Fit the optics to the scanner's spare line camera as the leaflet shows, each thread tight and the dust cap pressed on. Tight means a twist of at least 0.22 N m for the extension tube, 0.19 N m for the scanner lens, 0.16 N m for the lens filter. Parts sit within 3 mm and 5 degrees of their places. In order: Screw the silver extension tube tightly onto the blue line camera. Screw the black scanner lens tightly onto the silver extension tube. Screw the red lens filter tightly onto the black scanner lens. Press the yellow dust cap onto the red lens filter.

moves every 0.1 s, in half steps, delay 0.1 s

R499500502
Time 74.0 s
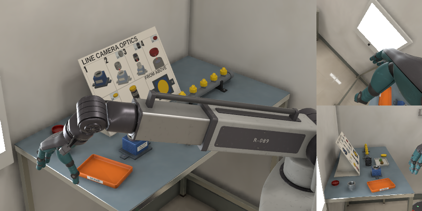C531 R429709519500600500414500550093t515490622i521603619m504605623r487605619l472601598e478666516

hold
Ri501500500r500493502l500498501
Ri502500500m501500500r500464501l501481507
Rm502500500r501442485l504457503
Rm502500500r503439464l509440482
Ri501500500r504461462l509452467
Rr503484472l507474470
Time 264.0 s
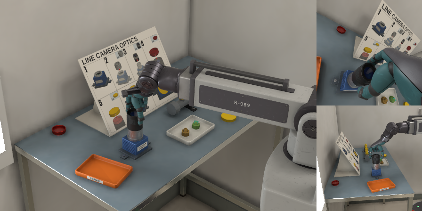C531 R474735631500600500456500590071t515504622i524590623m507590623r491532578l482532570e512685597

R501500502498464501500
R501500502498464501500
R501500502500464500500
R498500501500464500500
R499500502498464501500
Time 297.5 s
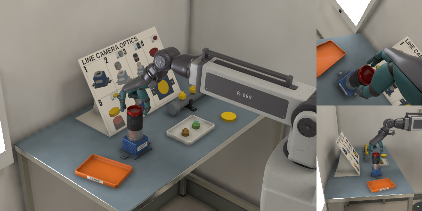C531 R474729630500600500406500534064t515508622i524587623m506587623r492531578l482532570e521680610

R501500502500464500500
R501500502500464500500
R499500502498464501500
R499500504498464501500
R501500504500464500500
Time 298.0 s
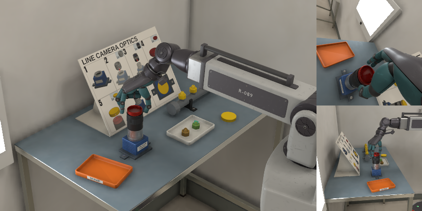C531 R474729631500600500400500499064t515508622i524587623m506587623r492531578l482532570e521680619

R500500500499464498500
R498500501498464499500
R499502502498464501500
R501502502500464500500
R501500502499464498500
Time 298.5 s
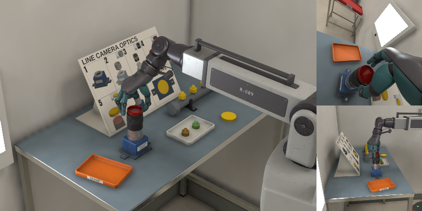C531 R474729631499600500406500465064t515508622i524587623m506587623r492531578l482532570e517680628

R498500501499466498500
R498502501500470500500
R501500502498476501500
R501500502498482499500
R499500502499486498500
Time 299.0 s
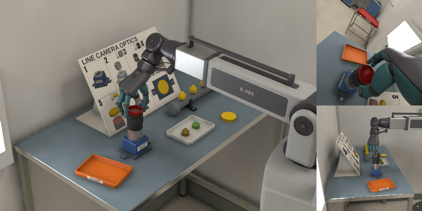C531 R474729631500600500421500438064t515508622i524587623m506587623r492531578l482532570e512680634

R499500502500492500500
hold
hold
Rt500501500i500498500m500498500
Rt500504500i500495500m500495500
Ri500495500m500495500
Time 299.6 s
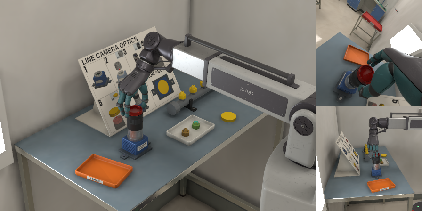C531 R474729631500600500426500433063t515508622i524586623m506586623r492531578l482532570e511680635

Rt500504500i500495500m500495500
Ri500495500m500495500
Rt500502500i500495500m500495500
Rt500502500i500495500m500495500
Rt500503500i500495500m500495500
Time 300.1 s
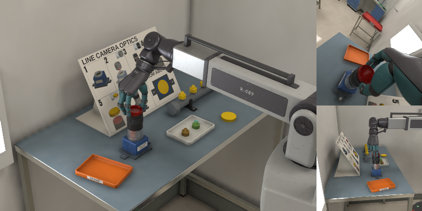C531 R474729631500600500426500433051t515513622i524578623m506579623r492531578l482532570e511680635

Rt500499500i500499500m500495500
Rt500502500i500499500m500499500
Rt500509499i499496500m500496499r500499497l501499499
Rt501516497i499492499m500493498r500499496l501499496
Rt501518497i499491499m500491498r500499496l502499496
Rt502518497i499489499m500490498r500499496l502499496
Rr500499496l502500496
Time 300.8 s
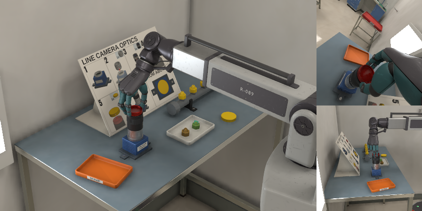C531 R474729631500600500426500433046t515515622i524576623m506576623r492531575l483531567e511680635

Rr500499496l501499496
Rm500490497r500499496l501499496
Rr500499496l500499496
R500502500500506500500r500499496
R498502501500512500500t502519496r500499496
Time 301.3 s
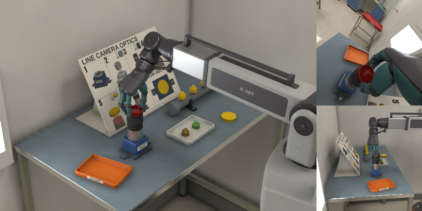C531 R474729631500600500426500433045t515515622i524575623m506575623r492529570l484530560e510680635

R500502500500518500500r500499496l500501499
R501502502500522500500
R499502502500526500500
R498502501500532500500t504518497r500500497l500501499
R500502500500534500500
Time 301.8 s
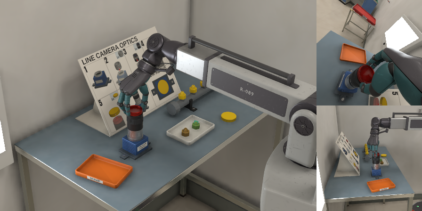C531 R474729631500600500415500448045t514515622i524575623m507575623r492528566l483531558e514680632

R498502501500536500500
R498502501500536500500
R500502500500534500500
R500502500500534500500
R500502500501536502500
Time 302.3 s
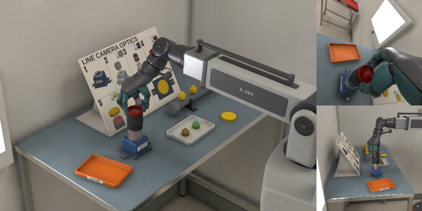C531 R474729631500600500402500478045t515515622i524575623m507574623r492528564l483531556e519680625

R500500500501536502500
R499500498500536500500
R499502498500536500500
R500502500500534500500
R498502501502534499500
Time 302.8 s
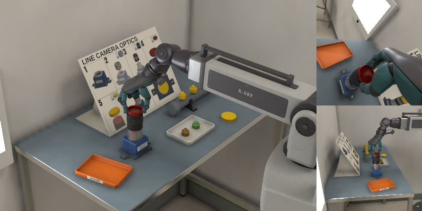C531 R474729631500600500401500513045t515515622i524575623m506575623r492528564l483531556e522680616

R498502499502536499500
R498500499500536500500
R498500499500534500500
R498502501500534500500
R498502499500536500500
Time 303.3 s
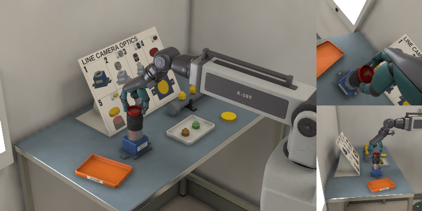C531 R474729631500600500410500544045t514515622i524575623m506575623r492528564l483531556e521680608

R498502499500536500500t504519496i499491499m499492498r499501498
R496502499500536500500
R496502499502536499500
R496502499502534499500
R496502499500534500500
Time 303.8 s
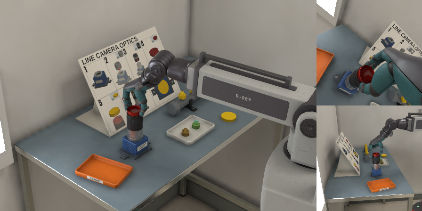C531 R474729631500600500428500570045t514515622i524575623m505575623r492528564l483531556e518680601

R496502501500536500500
R496502501500536500500
R496502499500536500500
R496502499500536500500
R496502501499536498500
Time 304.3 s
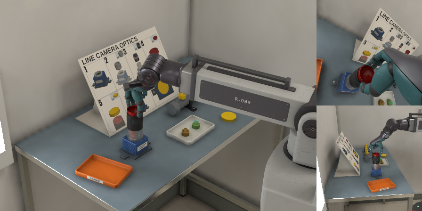C531 R474729631499600500458500591045t514515622i524575623m505575623r492529563l483531556e512680597

R496502501499534498500
R496500499500534500500
R496500499500536500500
R496502501499536498500
R496502501499536498500
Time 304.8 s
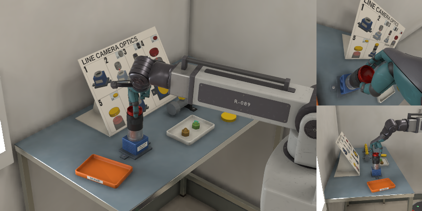C531 R474729631499600500491500600045t514515622i524575623m505576623r492529563l483531556e504680594

R496500501500536500500
R498500501500534500500
R498502499500534500500
R496500501498536499500
R496500501498536499500
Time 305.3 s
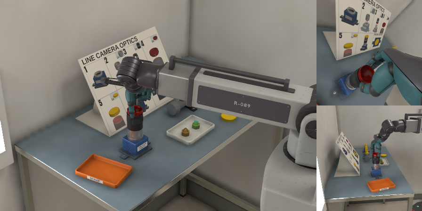C531 R474729631499600501524499597045t515516622i524575623m505576623r492529563l483531556e495680594

R496500501500536500500
R496500501500536500500i499490498m500489497
R496502501498534499500
R496502501498534499500
R496500501500536500500
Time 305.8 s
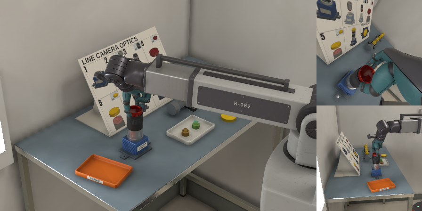C531 R474729631500600500555500584045t515516622i524576623m505576623r492529563l483531556e485680597

R496500501500536500500
R496500501498536499500
R496500501498534499500
R496500501500530500500
R496500501500524500500
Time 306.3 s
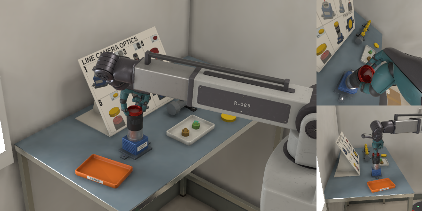C531 R474729631500600500580500561045t515516622i524576623m505576623r492529563l483531556e478680602

R496502501498518501500
R496502501498514501500
hold
hold
Rt502513498i499492499m500491498r500500499
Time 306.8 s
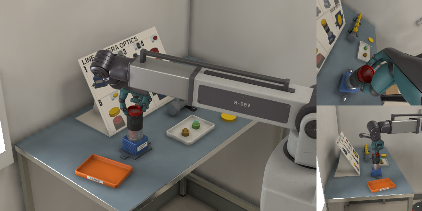C531 R474729631500600500588500547045t515516622i524576623m505576623r492529563l483531556e475680605

Rt501504500i500497500m500497500r500500499
Rt500499500i500501500m500501500r499500500
Rr499500500
Rt500499500r500500499
Rt500499500i500501500m500500499r500500499
Rt500497500i500502500m500502500r500500501l500500501
R498500501500502500500t500494500i500507500m500507500r500500503l500499504
Rt500494500i500508500m501510500r500502506l500500508
Rm501507500r500501508l500500506
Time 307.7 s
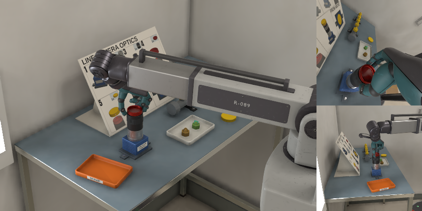C531 R474729630500600500588500547054t515512622i524581623m505582623r492528565l482531557e474680605

Rm501502500r500501505l500501508
Rr500501503l500501505
R501500502500498500500r500501503l500501502
R501500502500492500500r500501503l500501502
R501500502500488500500r499501503l500501502
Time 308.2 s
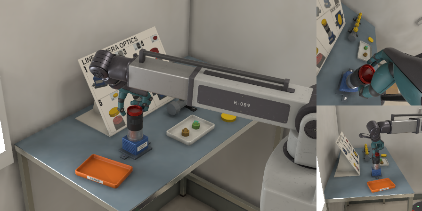C531 R474729630500600500588500548065t515508622i524587623m506588623r492530574l482532566e474680605

R499500502500484500500r499501503l500500504
R499500502500478500500l500500502
R501500502500472500500r500500501
R502500501500466500500l501500501
R501500502500464500500
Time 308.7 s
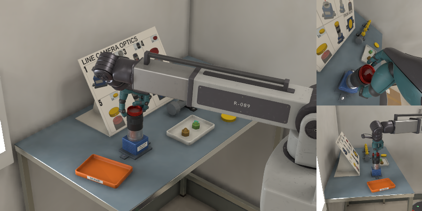C531 R474729631500600500576500565065t515508622i524587623m506588623r491531578l482532569e478680601

R500500500500464500500
R501500502500464500500
R501500502500464500500
R499500502501464502500
R499500502501464502500
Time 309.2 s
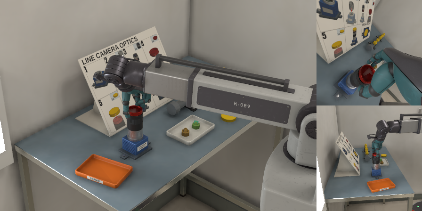C531 R474729630501600500548500588065t515508622i524587623m506588623r491531578l482532570e486680596

R501500504500464500500
R501500504500464500500
R501500502501464502500
R501500502501466502500
R501500502500466500500
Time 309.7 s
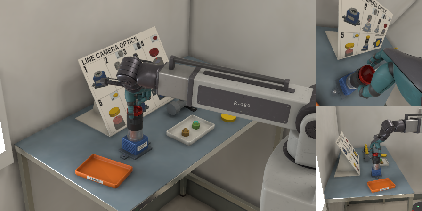C531 R474729631500600500515500599065t515508622i524587623m506588623r491531578l482532570e496680594

R499500502500464500500
R498500501500464500500
R500500500500464500500
R501500502499464502500
R501502502499464502500
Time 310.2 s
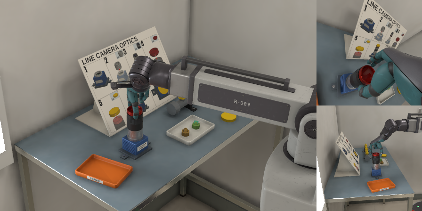C531 R474729630501600500480500598065t515508622i524587623m506588623r491531578l482532570e505680594

R501502502500464500500
R501500504500464500500
R499498502501464502500
R499498502499464502500
R501500502498464501500
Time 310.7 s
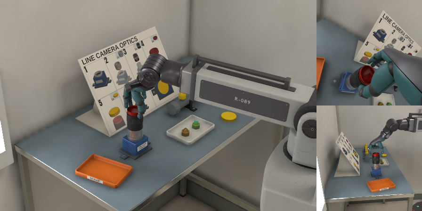C531 R474729631500600500447500585065t515508622i524587623m506588623r491531578l482532570e513680597

R501502502500464500500
R501502502500464500500
R499500502500464500500
R499500502498466501500
R501500502498464501500
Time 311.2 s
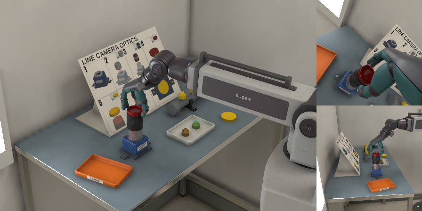C531 R474729631500600500421500561065t515508622i524587623m506588623r491531578l482532570e519680603

R501500502500464500500
R499500502500464500500
R499500502498464501500
R499500502498464501500
R501500502500464500500
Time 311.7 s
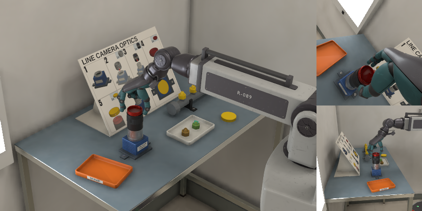C531 R474729631500600500405500531065t515508622i524587623m506588623r491531578l482532570e521680610

R501500502500464500500
R501500502498464501500
R499500502498464501500
R499500502500464500500
R500502500500464500500
